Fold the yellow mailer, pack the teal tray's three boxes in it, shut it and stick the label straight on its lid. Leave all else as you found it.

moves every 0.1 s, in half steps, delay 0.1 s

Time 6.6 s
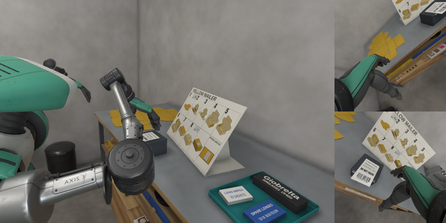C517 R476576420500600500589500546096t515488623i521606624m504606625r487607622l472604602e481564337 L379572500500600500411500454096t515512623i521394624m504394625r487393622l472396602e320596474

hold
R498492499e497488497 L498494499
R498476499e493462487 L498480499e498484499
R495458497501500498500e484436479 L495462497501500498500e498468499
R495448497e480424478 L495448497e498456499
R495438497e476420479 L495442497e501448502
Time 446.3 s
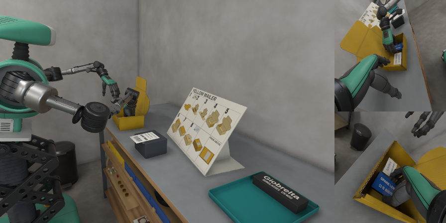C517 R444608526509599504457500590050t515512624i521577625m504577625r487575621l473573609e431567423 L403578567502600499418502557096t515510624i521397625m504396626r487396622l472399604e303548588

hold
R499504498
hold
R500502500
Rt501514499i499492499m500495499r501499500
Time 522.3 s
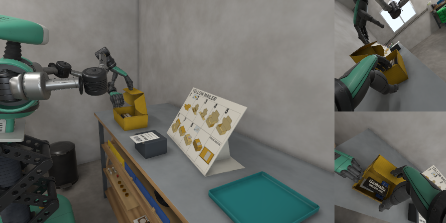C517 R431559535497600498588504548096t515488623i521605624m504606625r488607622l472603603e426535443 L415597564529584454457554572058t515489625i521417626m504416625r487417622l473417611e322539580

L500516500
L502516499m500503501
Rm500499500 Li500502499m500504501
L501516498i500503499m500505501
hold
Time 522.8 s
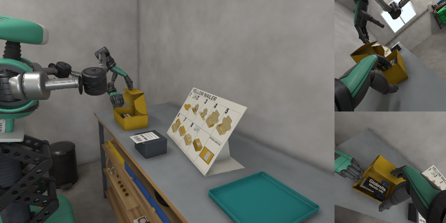C517 R430558535497600498588504548096t515488623i521605624m504607625r488607622l472603603e426535443 L415598564530583453458556571059t515489625i521416625m504414625r487417622l473417611e323540580

Lm499506501
L502518499i499503500
Lm499507501
hold
Lm500508502
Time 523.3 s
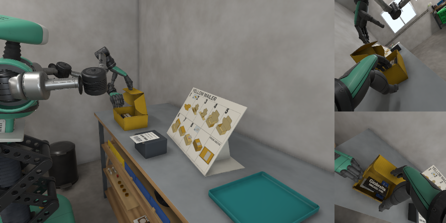C517 R430558535497600498588504548096t515488623i521605624m504607625r488607622l472603603e426535443 L415598564530583452458556571059t515489625i521417625m504414625r487417622l473417611e323540580

Rm500498501
Lm500509501
Li500502501
R502504501500500500500 Li501501501
R500506500 Lm499509500
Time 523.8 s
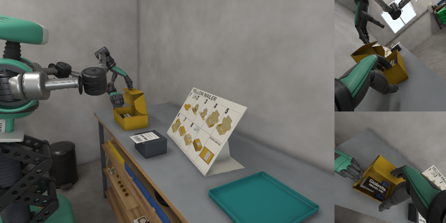C517 R430558535497600498588503548096t515488623i521605624m504606625r488607622l472603603e426535443 L415598564530583452458556571058t515489625i520418625m504415626r487417622l473417611e323540580

R498510499501500498500 Lm499510500
R495514495501500496500
R492518494503500495500 Li501500500m499510499
R490522492504500493500 Lm499511499
R487526491506500490500
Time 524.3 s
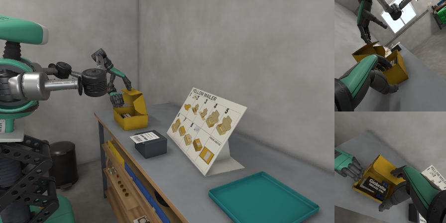C517 R428560533502600501588498548096t515488623i521605624m504606625r488607622l472603603e427536442 L415598564530582452458557571057t515489625i521418626m504415626r487417622l473416611e323540580

R485528491506500490500 L500520500503500505500m499511499
R485530491506500490500e507508486
R485532491505500488500 L502520499i500499500
R485532491505500488500 Lm500511499
R488528493506500490500 Lm500512499
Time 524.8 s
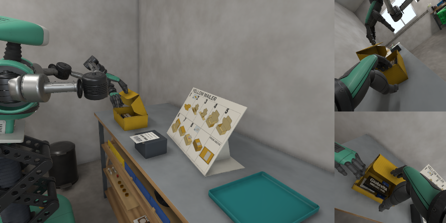C517 R424566531512599507587486548096t515488623i521605624m504606625r488607622l472603603e428539438 L415598564530582452459557571058t515489625i521418626m503415625r487417622l473416611e323541581

R488528495506500490500m500499500 L502518499
R491526496504500493500 Ll500497499
R493524496503500495500 Lm500512499
R495520497503500495500 L501518502
R498518499 Li500499499m500512499l499497499
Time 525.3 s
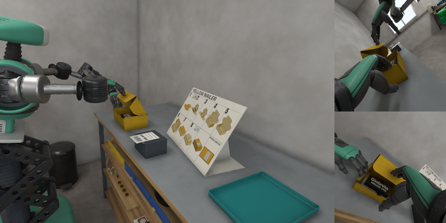C517 R421571529521597512585475547096t515488623i521605624m504606625r488607622l472603603e429542436 L415598564530582452458557571058t515489625i521417626m504416625r487417622l473416611e323541581

R502512501499502498500
R505508503500502500500 Lm500513499
R505506503 Ll499497499
Rm499500501 Li500500501
Li500501501
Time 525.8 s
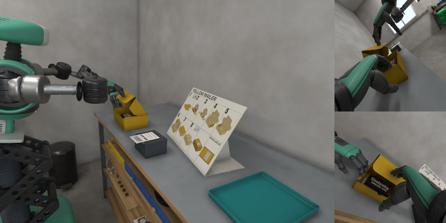C517 R420573529524596513584472546096t515488623i521605624m504606625r488607622l472603603e429543436 L415598564530582452458557571058t515489625i521416625m504416625r487417622l473417611e323541581

hold
Lm501513499
Rm499500500
hold
R505506503
R504508501500500500500 Li499501500
R502510501 Lm500514499
R502512501499500498500
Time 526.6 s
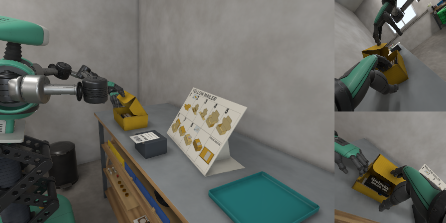C517 R420573529525596514584472546096t515488623i521605624m504606625r488607622l472603603e429543436 L416598564530582452458557571058t515489625i521417626m504416625r487417622l473417611e323541581

R500514500501500498500 Lm500514498
R500514500501500498500
R500514500501500498500 Li500500499
R502516501501500498500
R502516501501502498500
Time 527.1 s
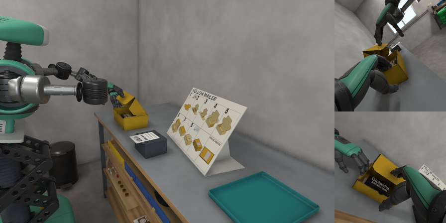C517 R419575528528595516583468546096t515488623i521605624m504607625r488607622l472603603e429544436 L416598564530582452458557571057t515489625i521417625m504417625r487417622l473417611e323541581

R502516499501502496500
R502516499501500496500m500498500 Li500500501
R502518499501500498500 Lm501513499
R500518500501500498500
R500516500503500497500
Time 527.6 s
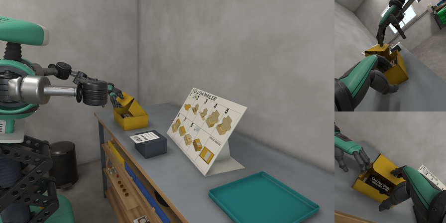C517 R419578528532593518581463545096t515488623i521605624m504606625r488607622l472603603e429546436 L416598564530582452458557571057t515489625i521417625m504417625r487417622l473417611e323541581

R500516500503500497500e500500500
R502516499501500496500m500500501
R502516501501500496500 Li501500500
R501516502501500498500
R500516500501500498500
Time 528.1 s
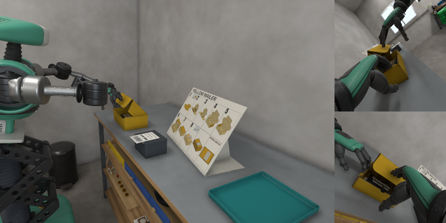C517 R418581527537591520579458544096t515488623i521605624m504606625r488607622l472603603e429546436 L416598564530582452458557571057t515489625i521417626m504417625r487417622l473417611e323541581

R500516500501500498500
R502516501501502498500
R502514501501502498500
hold
R503510503500500500500m499499501 Lm500513499
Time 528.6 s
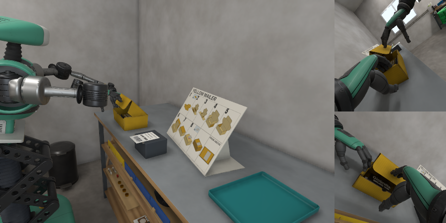C517 R417584527540589522578454543096t515488623i521605624m504607625r488607622l472603603e428548436 L416598564530582452458557571057t515489625i521417626m504417625r487417622l473417611e323541581

R505508503500500500500
R505506503
Lm500513498
Rm499500500
hold
Li499500500
hold
Rm499500500
Rm499500499 Li500501500m500513499
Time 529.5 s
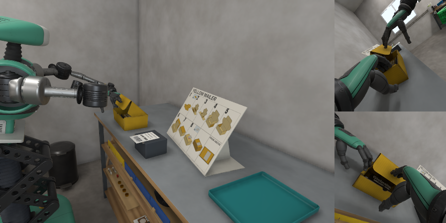C517 R417584527541588522577453543096t515488623i521605624m504606626r488607622l472603603e428548436 L416598564530582452458557571057t515489625i521417626m504417625r487417622l473417611e323541581

R505506503
R505508503500500500500
R505510503502500499500
R505512503502502499500m500500501
R505516503501502498500
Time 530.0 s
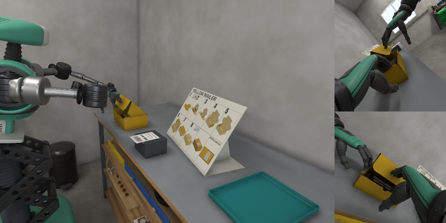C517 R417585527542588523577452543096t515488623i521605624m503606624r488607622l472603603e428549436 L416598564530582452458557571057t515489625i521417626m504417625r487417622l473417611e323541581

R504518501
R502518501501500498500m500501501
R502516501501500498500
R503516503501500498500
R503518503501500498500
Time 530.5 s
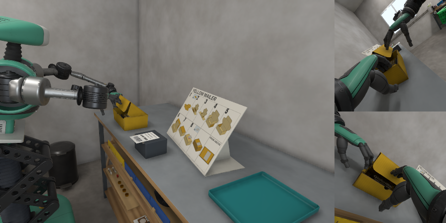C517 R417588527545586525575449541096t515488623i521605624m504607625r488607622l472603603e428550437 L416598564530582452458557571057t515489625i521417626m504417625r487417622l473417611e323541581

R502518501501500498500
R502518501501500498500m500499500
R503518503501500498500 Li501501500
R505518503501500498500 Li501501499
R505516503501500498500e497500503
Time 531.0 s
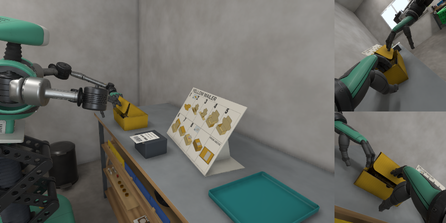C517 R417591527548584527573445540096t515488623i521605624m504606625r488607622l472603603e428552437 L416598564530582452458557571057t515489625i521417626m504417625r487417622l473417611e323541581

R505516503501500498500
R502516501501500498500
R500518500 Li499499501
R502516501499500498500
R502516501501500498500
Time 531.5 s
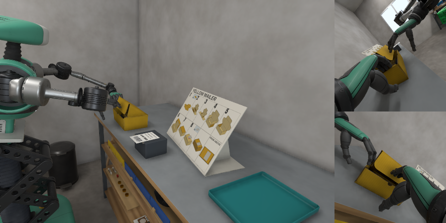C517 R417595527551581528572442539096t515488623i521605624m504606625r488607622l472603603e427553438 L416598564530582452458557571057t515489625i521417625m504417625r487417622l473417611e323541580

R501516502
R501516502500500500500
R502514501500500500500
R502514501500500500500
R502514501500500500500m500501500
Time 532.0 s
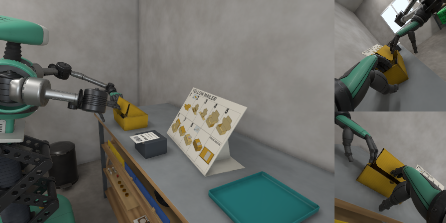C517 R416598526553580529570440538096t515488623i521605624m504606625r488607622l472603603e426555439 L416598564530582452458557571057t515489625i521417626m504417625r487417622l473417611e323541580

R501512502
R501510502500500500500
hold
hold
hold
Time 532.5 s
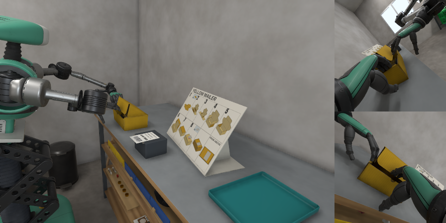C517 R416600526554579529570439538096t515488623i521605624m504607625r488607622l472603603e426557439 L416598564530582452458557571057t515489625i521417626m504417625r487417622l473417611e323541580

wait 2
L501504502502500501500
L499506502503500505500
L498498507m501511498
L496490509m501509498
Rm500499500 L499476513m501507498
L503462512m500493501
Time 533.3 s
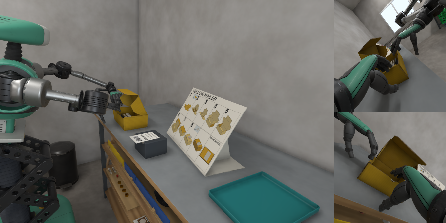C517 R416600527553580529570440538096t515488623i521605624m504607625r488607622l472603603e426557439 L415596565528584453457555572052t515489625i521417626m505428624r487417622l473417611e322539581

L509458510m499489502
L513460509
L512460507
L512460507m500498500
L512462507
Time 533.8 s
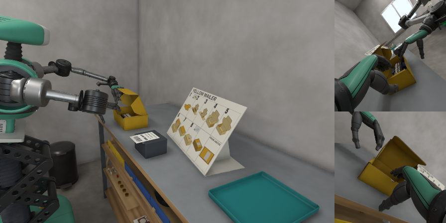C517 R416600527553580529570440538096t515488623i521605624m504606625r488607622l472603603e426557439 L418585568528584453457555572057t515489625i521417626m504418626r487417622l473417611e323536580

L516462504
L520464497
L522470488
L524482481
L526492475
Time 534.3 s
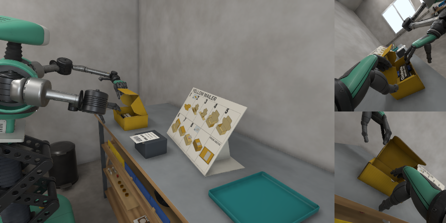C517 R416600527553580529570440538096t515488623i521605624m504606625r488607622l472603603e426557439 L422576567528584453457554572057t515489625i521417626m504417625r487417622l473417611e327533578

L527502470
L527510470
L523518476
L516520483e516504492
L510518491
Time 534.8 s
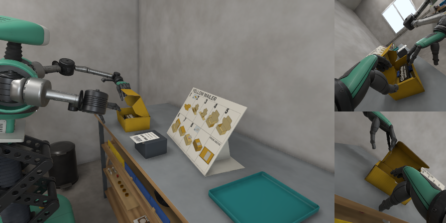C517 R416600527553580529570440538096t515488623i521605624m504606625r488607622l472603603e426557439 L429578561528584453457555572057t515489625i521417626m504417625r487417622l473417611e332534576

L507512494
L503508497
hold
hold
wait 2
R499490498499500502500t500505501i500495501m500494500r500494500l500495503 L499498502
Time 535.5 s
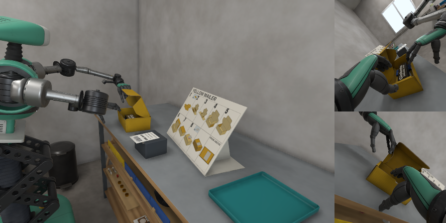C517 R416600527553580529570440538096t515488623i521605624m504606625r488607622l472603603e426557439 L430581560528584453457555572057t515489625i521417626m504417625r487417622l473417611e334534575

R499478496498502507500t500510501i500490501m500489500r500489500l500491505 L497498505
R498462494494502510500t500512501i500487501m500488500r500488500l500491504 L494500508499500498500
R497450495493504512500t500505501i500498500m500499500r500494500l500498501e504474493 L490502509497502497500
R496436493492504517500t500519501i500491501m500496500r500495500l500498501 L488504511495502497500
R498426492489504521500t500504500i500497500m500496500 L489506513495502497500
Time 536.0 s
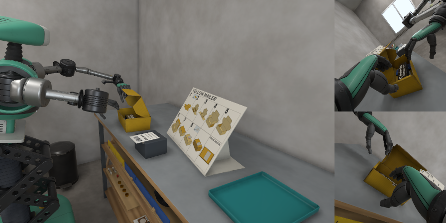C517 R416593525548584525574446539080t515499625i521594626m504595625r488595622l472594607e427554438 L429581561529583452458556572057t515489625i521417626m504417625r487417622l473417611e333535575

R502426491489504521500t500512500i500493500e509468496 L488514511495502497500
R505424495489504520500t500494499i500503499m500499500 L491512506493502498500
R507424496490502519500t500503500i500499500m500498500 L492514502493502498500
R511420495490502519500t500494499i500502500m500499500 L492512500495502497500
R514424492491502521500e502464493 L491516496495502497500
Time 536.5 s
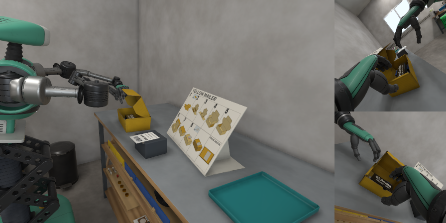C517 R416574524532593516584464541069t515507625i521590626m504592625r488592622l472593608e429546436 L427584563530580448461560569057t515489625i521417626m504417625r487417622l473417611e332539576

R518428491489502521500e502450491 L491518496493502498500
R532434496491502521500t500498500e501446487 L491518498493502498500
R546444502491502521500 L492520500495502497500
R558458510492502519500 L493520498495502495500
R564470514492502517500 L493522498495502497500
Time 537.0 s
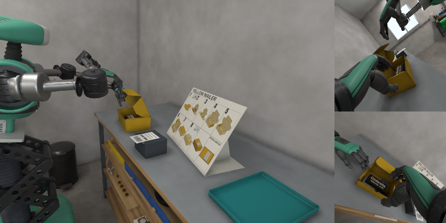C517 R422557522514599507590484541073t515503624i521591626m504591625r488592622l472593608e429535434 L424588563531576443464565567057t515489625i521417626m504417625r487417622l473417611e332543576

R569484519493502514500 L495520495495502497500
R572494523495502512500e496492509 L496518493495502497500
R573502525496500507500 L497518490496502499500
R571506525497500505500 L497518490496502499500
R560514524 L498518492
